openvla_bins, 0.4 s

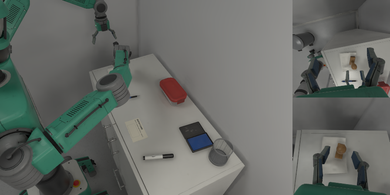R -150 -199 1277, -14 10 99, 98 -14 15, 61. L -251 -342 1311, 0 68 73, 90 -31 30, 116. Base. Camera 1709, 1 -68 -73

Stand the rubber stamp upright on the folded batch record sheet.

126 128 147 129 130 128 126 128 128 128 128 128 128 254 128 128 128
